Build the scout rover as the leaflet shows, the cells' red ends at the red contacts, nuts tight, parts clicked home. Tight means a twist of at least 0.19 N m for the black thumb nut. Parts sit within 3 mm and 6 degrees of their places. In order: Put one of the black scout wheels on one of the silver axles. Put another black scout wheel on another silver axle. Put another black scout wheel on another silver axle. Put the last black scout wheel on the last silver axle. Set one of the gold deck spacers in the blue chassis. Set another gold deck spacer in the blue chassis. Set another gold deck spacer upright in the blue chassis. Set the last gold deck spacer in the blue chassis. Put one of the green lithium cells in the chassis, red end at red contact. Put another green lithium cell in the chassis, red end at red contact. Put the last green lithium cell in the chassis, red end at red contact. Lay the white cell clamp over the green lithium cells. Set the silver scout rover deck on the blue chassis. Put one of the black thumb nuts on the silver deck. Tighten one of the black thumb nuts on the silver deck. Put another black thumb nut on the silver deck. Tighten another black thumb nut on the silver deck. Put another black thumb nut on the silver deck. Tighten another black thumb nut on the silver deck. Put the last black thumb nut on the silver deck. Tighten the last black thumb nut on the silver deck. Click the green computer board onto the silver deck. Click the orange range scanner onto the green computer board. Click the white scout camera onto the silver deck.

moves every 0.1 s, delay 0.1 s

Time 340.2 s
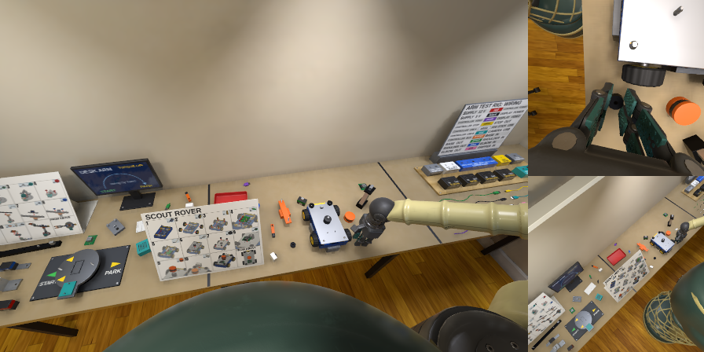C547 R602715353500600500504500600021e674585290

R497469501500482500500
R493464500500474500500
R481470498500470499500
R469480497500468499500
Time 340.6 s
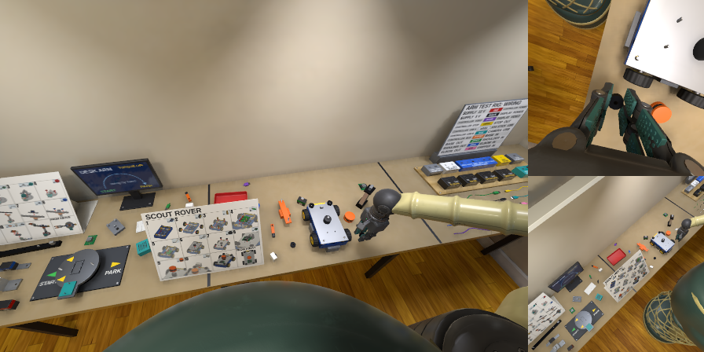C547 R600702353500600501473499596021e677583283

R462490498500471500500
R462498498499475500500
R473505499500484500500
R486509500500494500500
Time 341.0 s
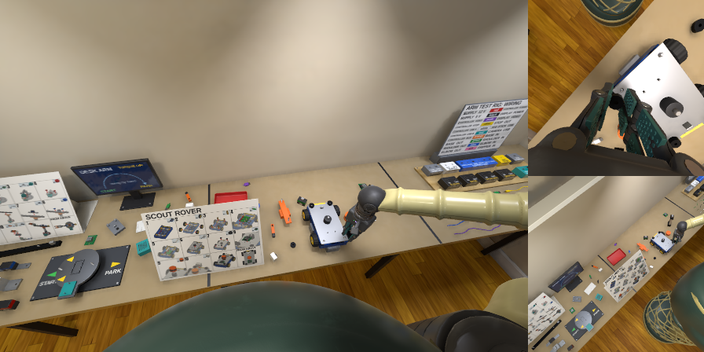C547 R585698352501600500437500577021e674583293

R495507499500499501500
Re500503499
hold
R499499500
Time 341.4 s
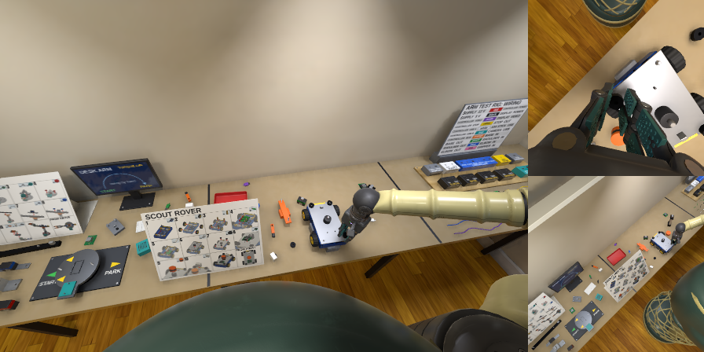C547 R583701352500600500435500576021e672583297

hold
hold
hold
R500500501
hold
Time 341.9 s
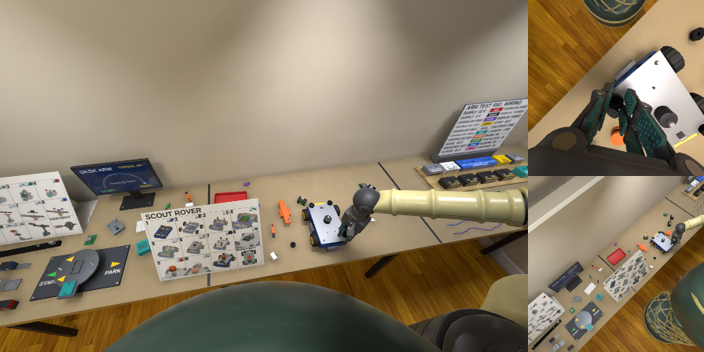C547 R583700352500600500435500576021e672583297

hold
hold
R499500499
R500503499
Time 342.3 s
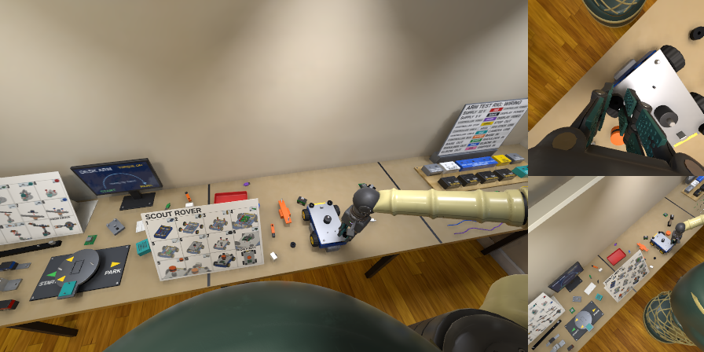C547 R583701353500600500435500576021e672583297

R500505500501500499500
R500505500
R500505500500500500500
R500506500
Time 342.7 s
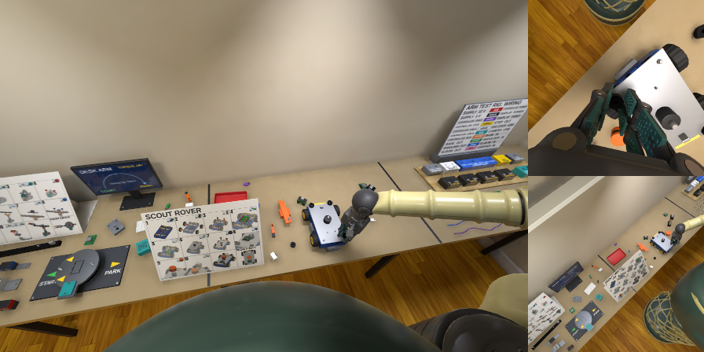C547 R583702353501600501435500576021e671584298

hold
R500500500500500500500
R499500500
hold
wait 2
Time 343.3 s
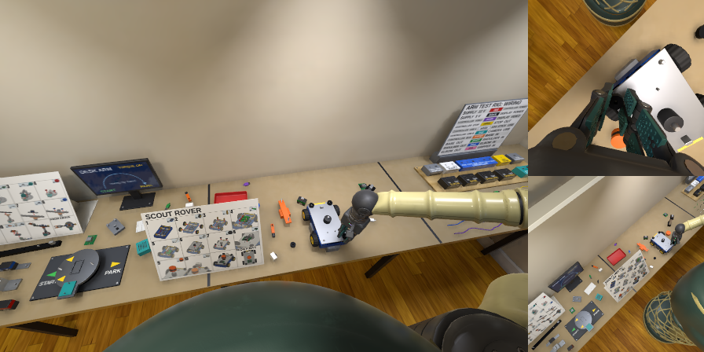C547 R583703353501600501435500576021e671584299

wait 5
R499500500500502500500
R499500500501510500500
R499499500501521500500
R499500500500533501500
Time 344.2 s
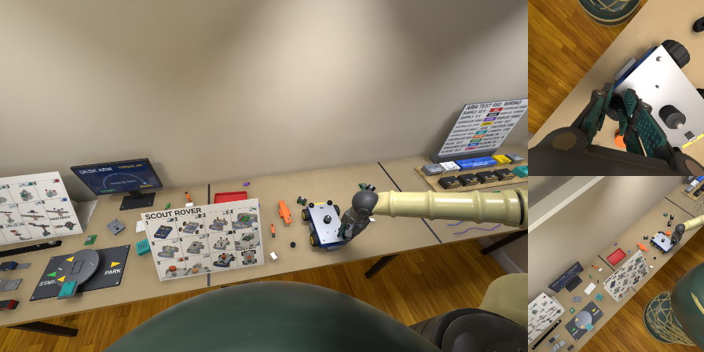C547 R583703353501600501444500583021e671584299

R499500500500543501500
R499500500501548501500
R499500500501545500500
R499500500501528500500
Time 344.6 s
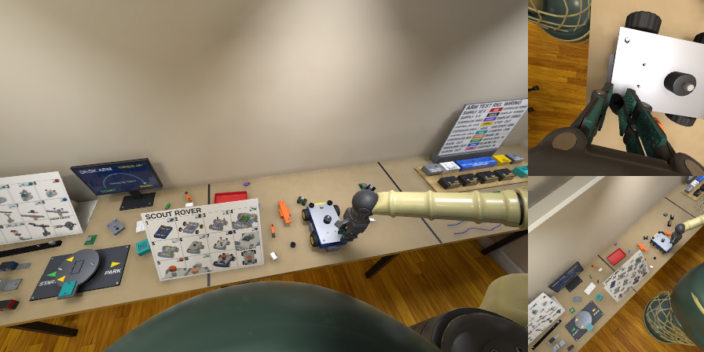C547 R583703353501600501505499600021e671584298

R499500500501510500500
hold
hold
R499500500500488500515
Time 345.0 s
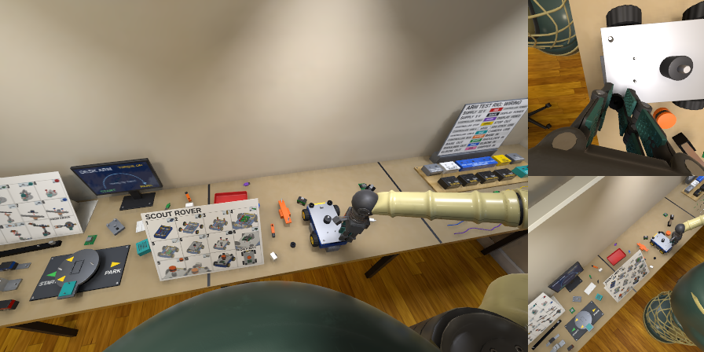C547 R583703353501600501521499598021e671584298

R499500500500475500510
R499500500500463500500
R499499499500453500500e500500499
R499499499500449499500
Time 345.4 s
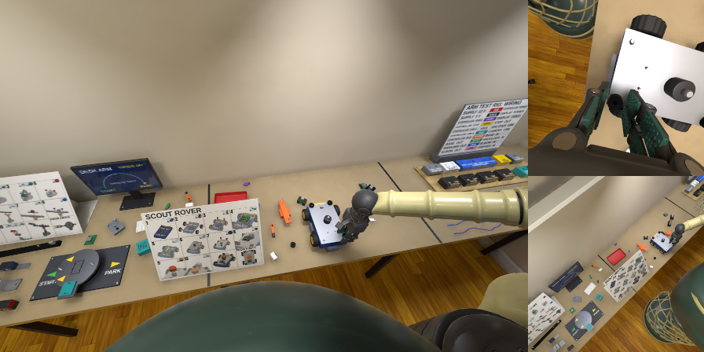C547 R583703353500600501478499598032e671584299

R500500499500449499500
R500499501500449499500
R499499500500449499500
R499499500500449500500e499501500
